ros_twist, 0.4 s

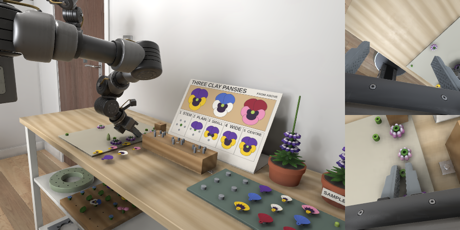R 597 -198 25, 72 -13 -68, -17 -98 0, 12. L 583 214 316, 0 0 -100, 34 -94 0, 110. Base. Camera -183 -893 399, 81 53 -26, 56 -82 6

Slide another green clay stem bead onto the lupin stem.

right_twist: {linear: {x: 0.000, y: -0.007, z: 0.042}, angular: {x: 0.00, y: 0.00, z: 0.00}}
right_gripper: {position: 0.008}
left_twist: {linear: {x: 0.000, y: 0.000, z: 0.000}, angular: {x: 0.00, y: 0.00, z: 0.00}}
left_gripper: {position: 0.110}
cmd_vel: {linear: {x: 0.000, y: 0.000}, angular: {z: 0.000}}
